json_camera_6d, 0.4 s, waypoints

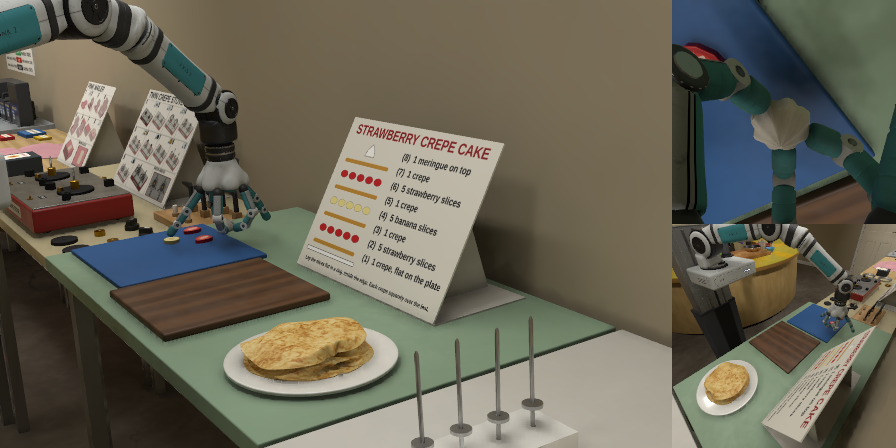R -221 13 1937, 6 96 26, 48 20 -85, 32, tips 0 -27 132, 102 -33 138, 13 18 132, -13 18 132, -107 -35 134. Base. Camera 544, -6 -96 -26
{"arm": {"position": [-0.221, 0.013, 1.937], "rotation": [0.876, -0.175, 0.450, 0.479, 0.203, -0.854], "gripper": 0.032, "thumb": [0.000, -0.027, 0.132], "index": [0.102, -0.033, 0.138], "middle": [0.013, 0.018, 0.132], "ring": [-0.013, 0.018, 0.132], "little": [-0.107, -0.035, 0.134]}, "base": [0.000, 0.000, 0.000]}

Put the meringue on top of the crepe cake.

{"arm": {"position": [-0.217, -0.001, 1.912], "rotation": [0.876, -0.172, 0.450, 0.479, 0.201, -0.855], "gripper": 0.028, "thumb": [0.000, -0.026, 0.131], "index": [0.103, -0.034, 0.137], "middle": [0.012, 0.017, 0.131], "ring": [-0.012, 0.017, 0.131], "little": [-0.107, -0.035, 0.135]}, "base": [0.000, 0.000, 0.000]}
